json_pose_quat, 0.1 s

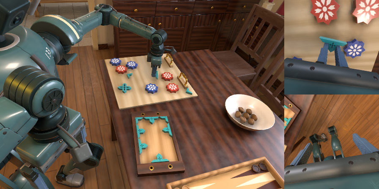R 310 -201 290, 0 0 -100, -18 -98 0, 110. L 391 489 61, 0 0 -100, 21 -98 0, 20. Base. Camera 495 -372 701, -13 72 -68, 97 25 8
{"right": {"position": [0.310, -0.201, 0.290], "rotation": [0.001, -0.996, 0.091, -0.001], "gripper": 0.110}, "left": {"position": [0.391, 0.489, 0.061], "rotation": [0.001, 0.994, 0.105, 0.000], "gripper": 0.020}, "base": [0.000, 0.000, 0.000]}

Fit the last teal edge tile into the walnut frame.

{"left": {"position": [0.411, 0.436, 0.070], "rotation": [0.001, 0.993, 0.114, 0.000], "gripper": 0.014}}
